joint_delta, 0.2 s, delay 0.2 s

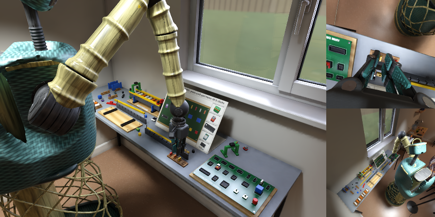R joints 138 -12 2 129 41 -10 127, 551 -155 824, 0 -1 -100, -38 92 -1, 17. Torso joints 624. Base. Camera 167 -936 1515, 32 82 -47, 93 -37 -1

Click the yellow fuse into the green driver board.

R459519513492504541493500 T499 B500500500
